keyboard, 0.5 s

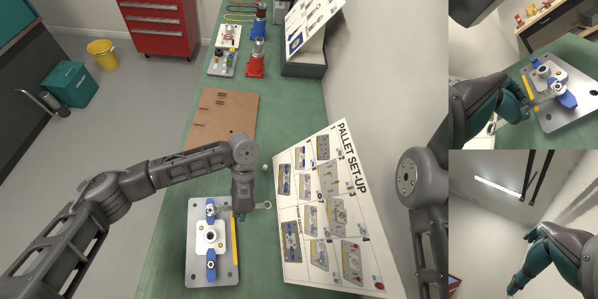R 199 -95 359, -13 37 92, 5 -92 38, 96, tips 15 -12 123, 21 106 124, 4 106 125, -13 107 122. L 40 628 144, -1 100 -2, -8 2 100, 12, tips 15 -32 124, 23 -59 126, 6 -59 125, -10 -43 56. Base. Head 6 60. Camera 1597, 0 87 50, 100 0 0

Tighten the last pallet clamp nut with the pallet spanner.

L> d2 r1 w2 x12
